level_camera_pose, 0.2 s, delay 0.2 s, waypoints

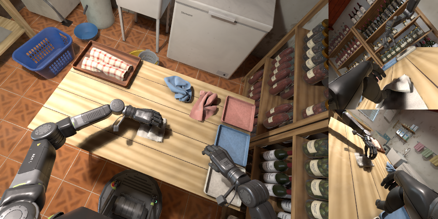R 266 717 64, -10 98 19, -44 -21 87, 40, tips 15 19 124, 21 75 125, 4 74 125, -12 74 121, -27 77 109. L 34 808 238, 64 75 -17, -72 67 20, 34, tips 15 -22 124, 21 -71 125, 4 -71 125, -13 -70 122, -28 -71 109. Base. Camera 858, 9 92 38, 100 -9 0
R566679266490598519456479587040t500500500i500500500m500500500r500500500l500500500 L509702309564575483428567520034t500500500i500500500m500500500r500500500l500500500 B500500500

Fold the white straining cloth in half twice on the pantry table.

R567679266490598519457479588042 L508702309564575483428566519047t500509500i500491500m500491500r500490500l501490500 B500499500
